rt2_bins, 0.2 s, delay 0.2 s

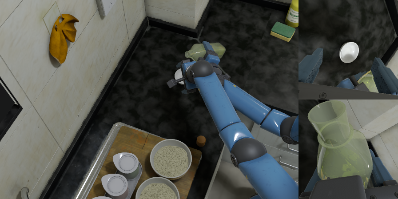R 607 -512 114, 54 -80 -27, -27 -46 85, 66. L 619 -320 165, 42 -34 -84, 49 -70 52, 92. Camera 332 459 1358, 26 -46 -85, -91 -40 -7

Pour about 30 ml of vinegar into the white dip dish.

0 128 126 122 117 135 128 104 128 128 128 128 128 128 6
